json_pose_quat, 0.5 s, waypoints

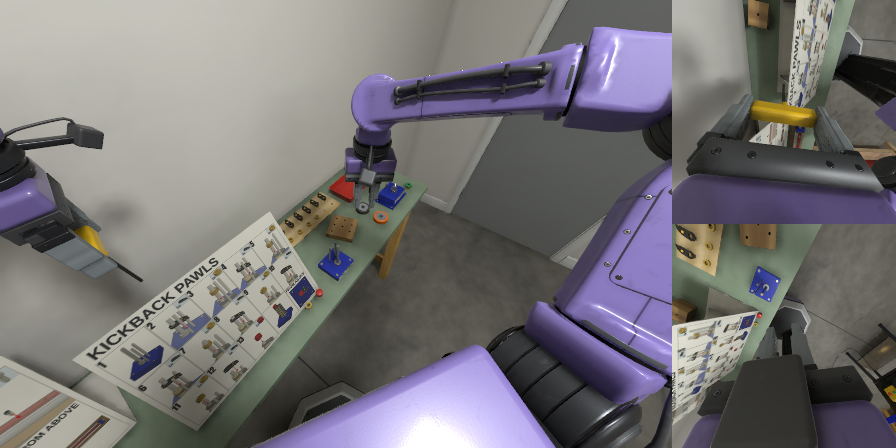R 460 -220 324, 0 0 -100, -33 -94 0, 22. L 424 239 417, 0 1 -100, -91 -42 -1, 83. Base. Camera 123 -27 692, 61 -22 -76, -35 -94 0
{"right": {"position": [0.460, -0.220, 0.324], "rotation": [0.002, -0.986, 0.169, 0.001], "gripper": 0.022}, "left": {"position": [0.424, 0.239, 0.417], "rotation": [0.004, -0.843, 0.538, 0.000], "gripper": 0.083}, "base": [0.000, 0.000, 0.000]}

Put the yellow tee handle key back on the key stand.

{"left": {"position": [0.539, 0.177, 0.406], "gripper": 0.073}}
